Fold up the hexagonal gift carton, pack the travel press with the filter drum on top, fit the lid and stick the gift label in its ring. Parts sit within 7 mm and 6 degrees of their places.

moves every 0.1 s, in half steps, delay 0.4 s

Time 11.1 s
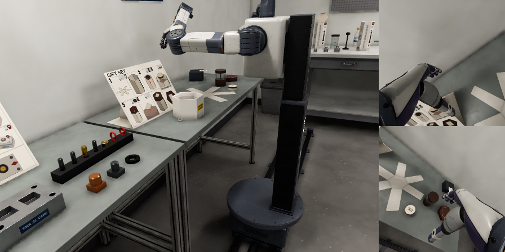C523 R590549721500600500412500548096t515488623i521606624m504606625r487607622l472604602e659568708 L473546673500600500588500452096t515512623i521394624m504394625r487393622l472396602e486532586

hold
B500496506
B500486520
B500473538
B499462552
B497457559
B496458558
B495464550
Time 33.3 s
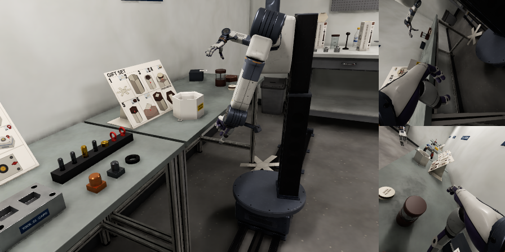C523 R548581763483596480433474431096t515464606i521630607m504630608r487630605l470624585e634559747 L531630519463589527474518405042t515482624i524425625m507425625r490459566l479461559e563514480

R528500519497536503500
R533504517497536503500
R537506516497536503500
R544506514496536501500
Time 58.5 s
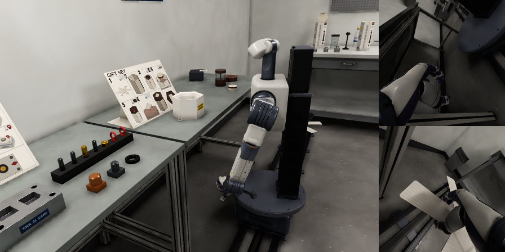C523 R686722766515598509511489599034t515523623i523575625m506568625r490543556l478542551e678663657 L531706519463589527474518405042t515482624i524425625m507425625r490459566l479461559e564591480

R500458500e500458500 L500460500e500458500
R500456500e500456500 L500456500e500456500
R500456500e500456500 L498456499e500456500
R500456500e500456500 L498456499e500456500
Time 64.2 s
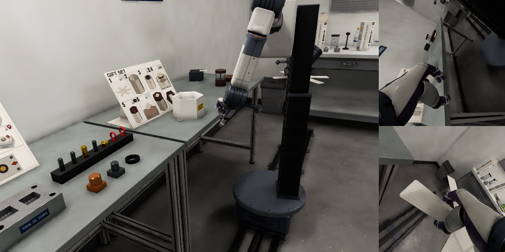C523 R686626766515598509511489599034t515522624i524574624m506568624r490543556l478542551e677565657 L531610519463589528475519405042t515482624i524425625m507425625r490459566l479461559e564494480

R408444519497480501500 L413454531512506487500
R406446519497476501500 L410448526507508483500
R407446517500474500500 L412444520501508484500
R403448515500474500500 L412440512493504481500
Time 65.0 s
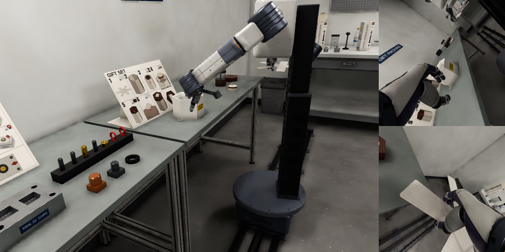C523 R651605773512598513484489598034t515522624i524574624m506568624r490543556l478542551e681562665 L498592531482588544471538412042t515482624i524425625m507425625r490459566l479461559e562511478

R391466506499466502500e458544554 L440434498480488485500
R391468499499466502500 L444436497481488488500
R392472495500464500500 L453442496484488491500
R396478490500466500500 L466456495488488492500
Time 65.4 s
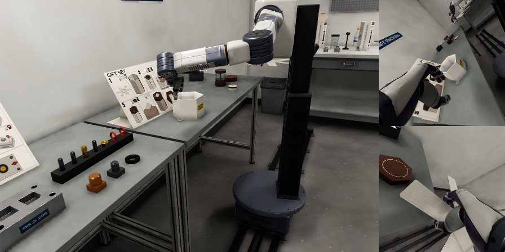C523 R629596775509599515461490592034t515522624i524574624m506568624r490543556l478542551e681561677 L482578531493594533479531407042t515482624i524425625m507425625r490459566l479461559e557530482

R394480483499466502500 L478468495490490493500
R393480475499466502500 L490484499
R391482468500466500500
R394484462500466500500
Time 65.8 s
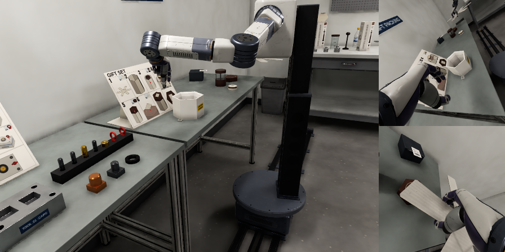C523 R606590775504599516439490578034t515522624i524574624m506568624r490543556l478542551e674566690 L471565529499598521490520403042t515482624i524425625m507425625r490459566l479461559e546533488

R399488460499464502500
R404490453499462502500 L500500500
R405492449499462502500
R412494445500464500500
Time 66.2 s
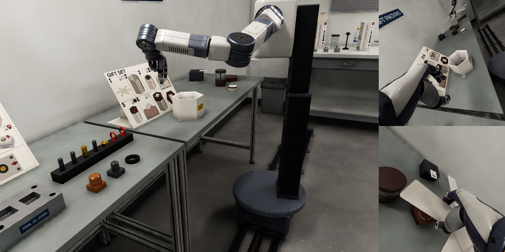C523 R582586769500599517421490561034t515522624i524574624m506568624r490543556l478542551e669565704 L469562529501599517494517402042t515482624i524425625m507425625r490459566l479461559e542532490

R417496443500462500500
R425496439499462502500
R432494437499462502500
R439496435499462502500
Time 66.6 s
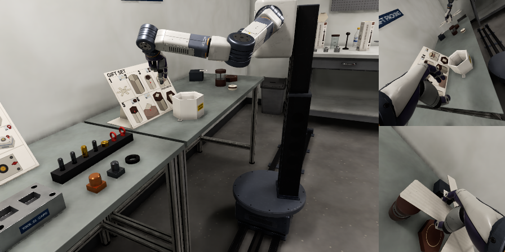C523 R561584759495599516407490537034t515522624i524574624m506568624r490543556l478542551e661563717 L469562529501598517494517402042t515482624i524425625m507425625r490459566l479461559e542532490

R445498434499460502500
R452500434499460502500
R453498435499462502500
R458498434497462501500
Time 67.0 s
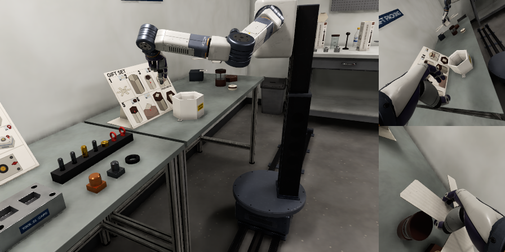C523 R545583746491599514401490509034t515522624i524574624m506568624r490543556l478542551e653560727 L469562529501598517494517402042t515482624i524425625m507425625r490459566l479461559e542532490

R462500434498462499500
R465500430500462500500
R469498425499462502500
R473500425497460501500i499491499m500494499
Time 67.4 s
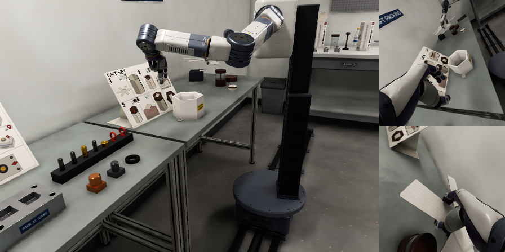C523 R534583731487599511403489480033t515522624i524574624m506568624r490543556l478542551e645555736 L469562529501598517494517402042t515482624i524425625m507425625r490459566l479461559e542532490

R476502423497460501500
R477504421499462502500
R480504418499462502500
R483504415498462499500
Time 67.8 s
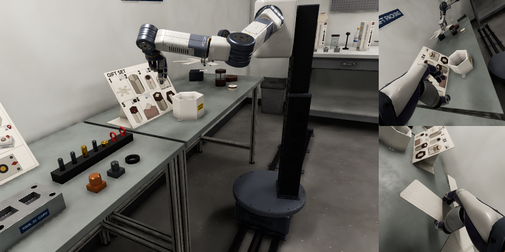C523 R527583715485599507412490453033t515522624i524574624m506568624r490543556l478542551e635549743 L469562529501598517494517402042t515482624i524425625m507425625r490459566l479461559e542532490

R485504414498462499500
R484504411499460502500
R486504412499462502500
R490506411498462499500
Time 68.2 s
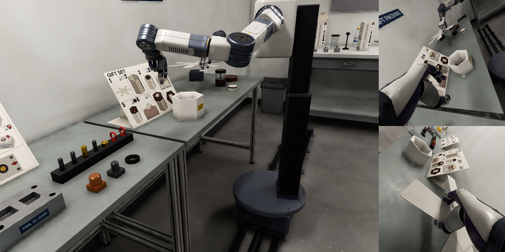C523 R523584698483599503429490430034t515523624i524574625m506568625r490543556l478542551e623551744 L469562529501599517494517402042t515482624i524425625m507425625r490459566l479461559e542532490

R492506412498460499500
R492504412500460500500
R493502410500462500500e427532452
R494502406500462500500
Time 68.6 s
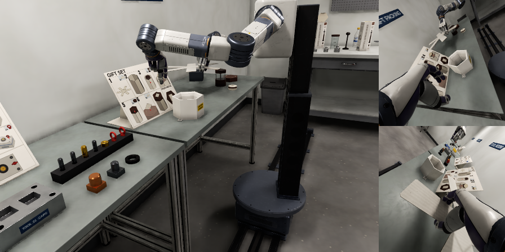C523 R519585679483598497453489413034t515523624i524574625m506568625r490543556l478542551e608561739 L469562529501599517494517402042t515482624i524425625m507425625r490459566l479461559e542532490

R495504402500460500500
R497504405500462500500
R497504403497462501500
R497506403497460501500
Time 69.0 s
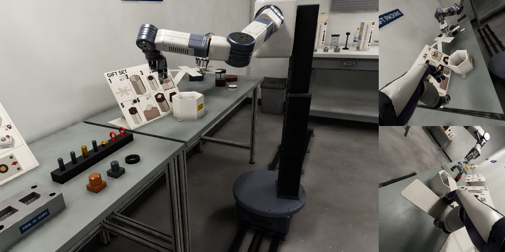C523 R518586659485599493480489403034t516522624i524574625m506568625r490543556l478542551e592568731 L469562529501599517494517402042t515482624i524425625m507425625r490459566l479461559e542532490

R500506399500460500500t497517496i499490498
R501504396500460500500t494517496
R503504396500460500500
R504504401498462499500
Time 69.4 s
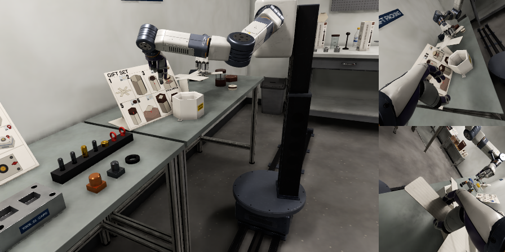C523 R517587638487599488508489401034t519522624i523574625m506567625r490543556l478542551e576572719 L469562529501599517494517402042t515482624i524425625m507425625r490459566l479461559e542532490

R500506412497466501500e446486433
R501504431499474502500 L500500500
R499504456500484500500t503511498i500494500m500494498
R501502477500492500500t503506499m500496499
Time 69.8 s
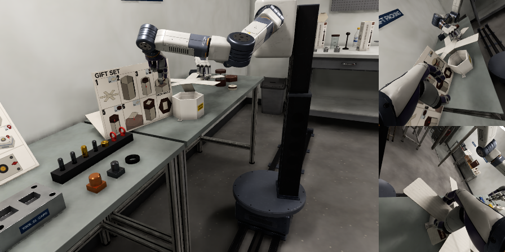C523 R518588616492599486536490407033t515523624i523574624m506567625r490543556l478542551e561572703 L469562529501598517494517402042t515482624i524425625m507425625r490459566l479461559e542532490

R501498511500504500500t501489504i501506502m500505502r500497510l501497509
Rt500493503i501503501m500502502r500497508l501498507
Rt500501500i500499500m500498500r500499504l501499504
Rt501511497i500493499m500496498r500500497l501501498
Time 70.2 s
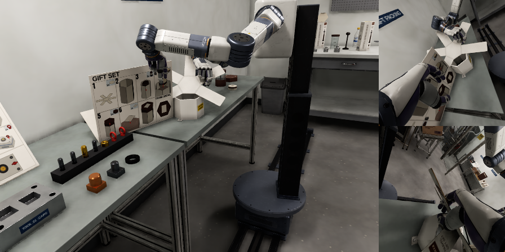C523 R518589603494599484551489415007t514540620i522564623m506560623r490543556l478542551e552569690 L469563529501598517494517402042t515482624i524425625m507425625r490459566l479461559e542532490

Ri499493499r500500497
Rt500502500i500498500m500497500r500500497l500500498 L504502501t500508500i500492500m500491500
Rt500495502m500498501r500501497l500500498 L517502512503504503500t500520500i500480500m500479500
Rt499492503i500501501m500499502l500500498 L533502523506510506500t500522500i500479500m500478500
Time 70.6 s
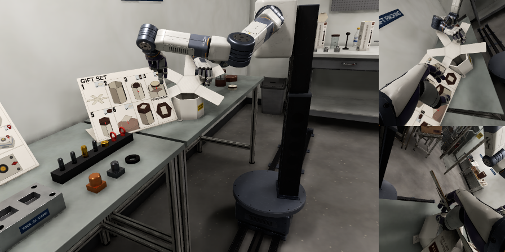C523 R518589605494599484549489414011t515537622i523565624m506560624r490541563l479540557e553569691 L469562529501598517494517402042t515482624i524425625m507425625r490459566l479461559e542533490

R500500500l500501498 L551506531510514507500i500485500
Rr500501500l500501500 L561512538512516508500
Rr500500502l500500501 L565514541514516509500
Rr500500503l500499502 L566512544517516507500
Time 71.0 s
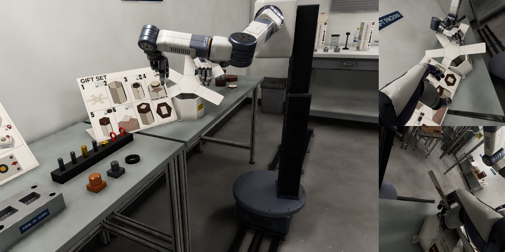C523 R518589605494599484549489414006t516540622i523563624m506557623r490541559l479540554e553570691 L472563531500598519491519402067t515493625i524412626m507412626r490459566l479461559e544532489

Ri501500500r500499503l500499503 L566512544517516507500
Rt500499501r500499503 L564516543517518507500
Rl501500502 L561520545517518505500
Rr500500502l501500502 L559524546517516505500
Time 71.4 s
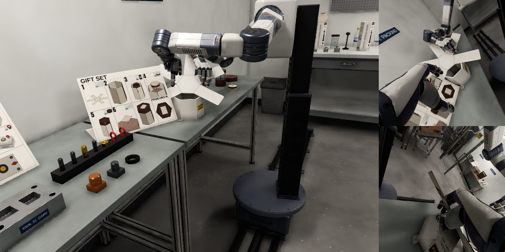C523 R518589605494599484549489414011t515535624i523565625m506558625r490541559l479540554e553570691 L484565539497596527479526406088t515505624i524402626m507402625r490459566l479461559e553528483

Rt501500500 L557526545519516506500
Rr500500501 L557526545520518504500
Rr500500501 L555530545520518504500
Rm500501501 L553534546520518504500
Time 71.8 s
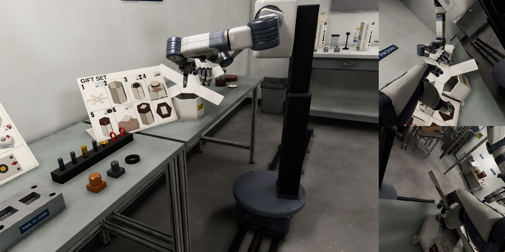C523 R518589605494599484549489414013t515534624i524565625m506558625r490540563l479540557e553570691 L498569549496592539466536413088t515505624i524402626m507402625r490459566l479461559e560519479

Rl500500501 L548538547518516502500
L541544549519518500500
L534548546519518500500
L523548541517514499500
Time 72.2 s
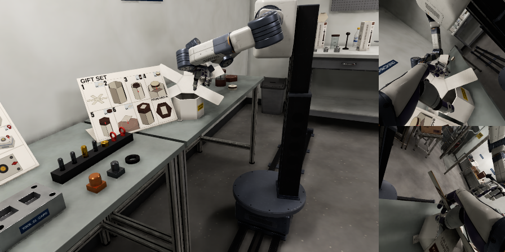C523 R518589605494599484549489414013t515534624i524565625m506558625r490541564l479540558e553570691 L510575560499585552454546424088t515505624i524402626m507402625r490459566l479461559e561517479

L514540530513510498500
L507528519509508499500
L503514509
Rr500500501
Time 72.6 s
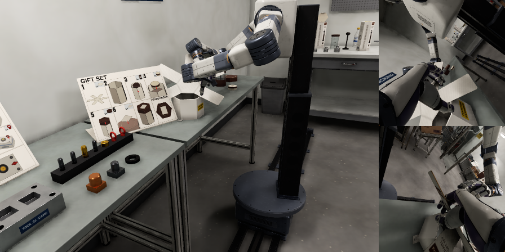C523 R518589605494599484549489414013t515534624i524565625m506559626r490541564l479540559e553569691 L519584570506577563444555438088t515505624i524402626m507402625r490459566l479461559e560530481

hold
hold
L500510508
L498522518500502500500
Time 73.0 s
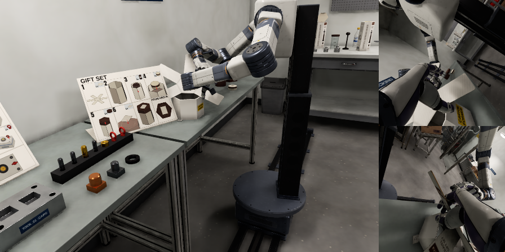C523 R518589605494599484549489414013t515534624i524565625m506559626r490541565l479540559e553569691 L521589574510574567442559444088t515505624i524402626m507402625r490459566l479461559e559540484

L499528525
L500528525500502500500
L501528523502502501500
L500526521
L500522515500502500500
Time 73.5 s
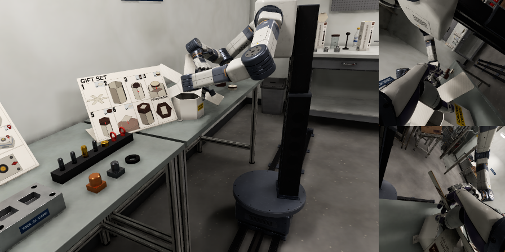C523 R518589605494599484549489414013t515534624i524565625m506559626r490541565l479540559e553570691 L521592577510574567442559444088t515505624i524402626m507402625r490459566l479461559e559543486

L502518513
L502514513
L502512513
hold
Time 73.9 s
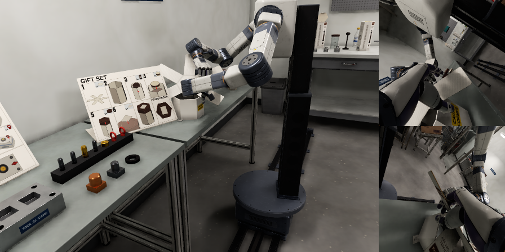C523 R518589605494599484549489414013t515534624i524565625m506559626r490541565l479540559e553569691 L521597581511573568441559445088t515505624i524402626m507402625r490459566l479461559e557550489

hold
hold
L500500500t500488500i500511500m500512500
hold
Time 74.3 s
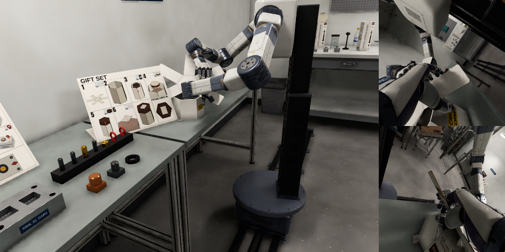C523 R518589605494599484549489414013t515534624i524565625m506559626r490541565l479540559e553569691 L521600584512573567441559446088t515505624i524402626m507402625r490459566l479461559e556553492

Lt500488500i500511500m500512500
Lt500489500i500511500m500512500
Lt500499500i500502500m500503500
Lt500495500i500501500m500502500r500500499l500500499
Lt501491499i500502499m500502499r500500497l500500497
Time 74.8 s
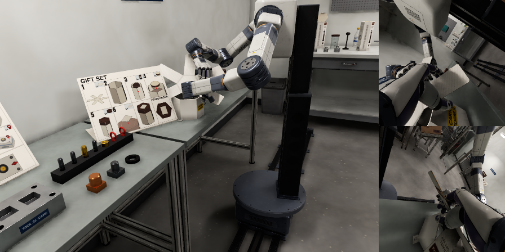C523 R518589605494599484549489414013t515534624i524565625m506559626r490541565l479540559e553570691 L521600584511573567441559446067t515494625i524412626m507412625r490459566l479461559e556553492

Lt501489499i499505499m499505499
Lt500491499i500506499m499506499r500500497l501500497
Lt499501500i500501500m500499500r500500503l500500503
Lt500498500i500502500m500500501r500500502l500500502
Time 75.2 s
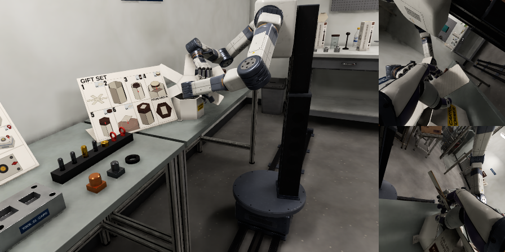C523 R518589605494599484549489414013t515534624i524565625m506559626r490541565l479540559e553570691 L521600584511573567441559446057t515489625i524416626m507418625r490459565l479461559e556553492

Lt500494499i500504500m500501500r500500499l500499500
Lt501491499m500503500l501500497
Lt500491499i500505500m500504499l501500497
Li499505500m500503500r500500497l500500498
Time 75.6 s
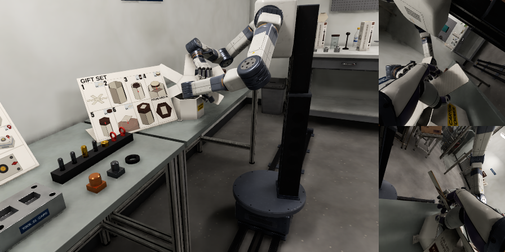C523 R518589605494599484549489414013t515534624i524565625m506559626r490541565l479540559e553570691 L521600584511573567441559446046t515482624i524420625m506422624r490460564l479461558e556553492

Li499506500l500500498
Lt500496500i500505500r500500497l500500498
Lt500498500i500503500m500499500l500499498
Lt500499500r499499499
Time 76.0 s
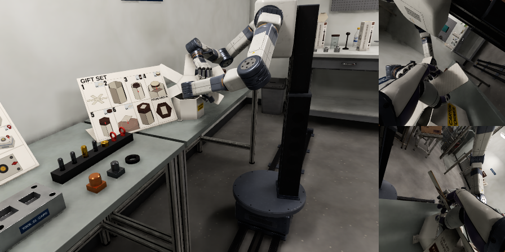C523 R518589605494599484549489414013t516534624i524565625m506559626r490541565l479540559e553570691 L521601584511573567441559446041t516479624i524421625m506425624r490460562l479461556e557553492

Lt500492499i499505500m500501500l500499500
Lt501483497i499510499m500506499
Lt502475494i499514498m500510497r500499499
Lr500499498l500499499
Lt502479494i499516498m500508498l500499498
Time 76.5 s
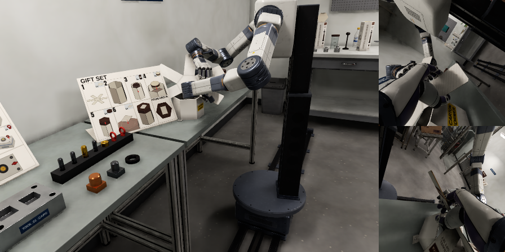C523 R518589605494599484549489414014t516534624i524565625m506559626r490541565l479540559e553570691 L521600584511573567441559446043t515481624i524421625m506425625r490459559l479459553e557553492

Lt501480495r500499498
Lt501481495
Ll500500499
hold
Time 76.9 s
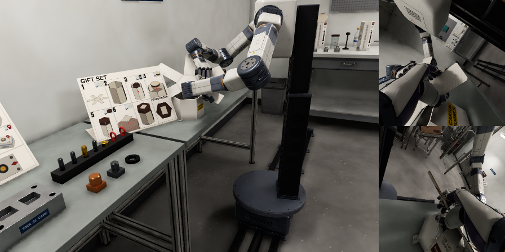C523 R518589605494599484549489414014t516534624i524566626m506559626r490541565l479540559e553570691 L521600584512573567441560446033t516474623i524423625m506430623r490458558l478458552e556553492

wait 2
Ri500499500
Rt500498500i500502500m500502500
Rt500495500i500505500m500505500
Rt500488500i500511500m500514500
Rt500474499i500522499m500523500
Rt500476500i499522500m500521500l500500501
Rt500484500i499511500m500516500r500500501
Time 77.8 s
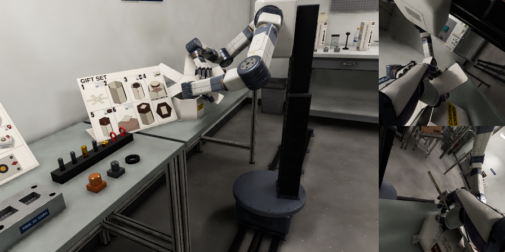C523 R518589605494599484549489414016t516533624i524567626m506559626r490541565l479540559e553570691 L521600584512573567441560446033t516474623i524423625m506430624r490458556l478458551e556553492

Ri500501500
hold
Ri500498500
hold
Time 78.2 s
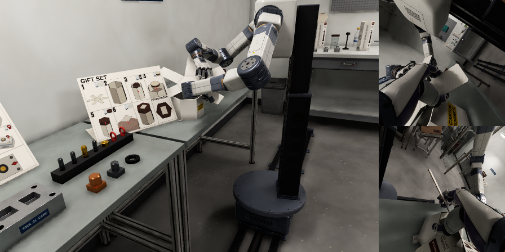C523 R518589605494599484549489414062t516509624i524590626m506582626r490541565l479540559e553570691 L521600584511573567441559446033t515474623i524423625m506430624r490458556l478458551e556553492

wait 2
R502492501
R507480504
R513468506
R515460507
R514458509 Lt503480495r500499499
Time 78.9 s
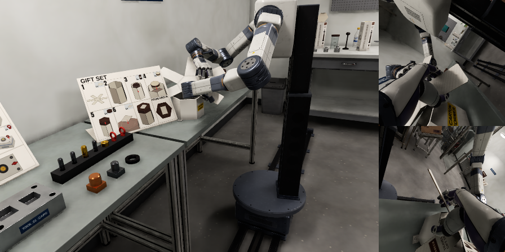C523 R518589605494599484549490414066t515506624i524587626m506587626r490541566l479540560e553569691 L521600584511573567441559446033t515474623i524423625m506430624r490458556l478458551e556553492

R514458509
R516460509499498502500
R513460512
R510460516501498503500e488480517
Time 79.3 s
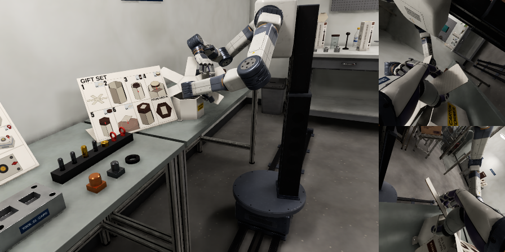C523 R520583606493599484549490414066t516506624i524587626m506587626r490541566l479540560e552568693 L521600584511573567441559446033t515474623i524423625m506430624r490458556l478458551e556553492

R509462519501498504500e487468529
R507466525500498506500e489466534
R505470531500496506500
R500472540501494511500
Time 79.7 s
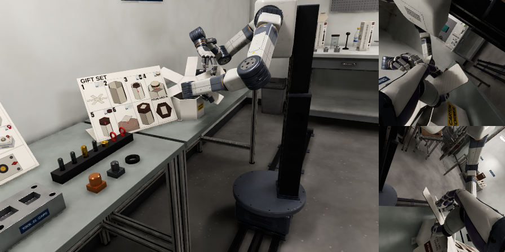C523 R523574608492598484550490414066t516506624i524587626m506587626r490541566l479540560e550565695 L521600584511573567441559446033t515474623i524423625m506430624r490457556l478458551e556553492

R491472554501492517500
R486478571501488523500
R482488584502486528500
R478496590503486530500 Lt504480495i498516497
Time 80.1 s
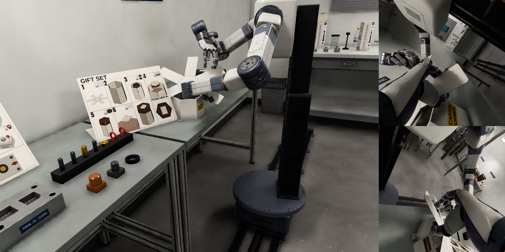C523 R524566613488598484552492415066t516506624i524587626m506587626r490541566l479540560e548559701 L521601584511573567441559446033t515474623i524423625m506430624r490457556l478458551e556553492

R477502585503484530500
R475506580506482529500
R475508574510482528500
R475510566512482527500
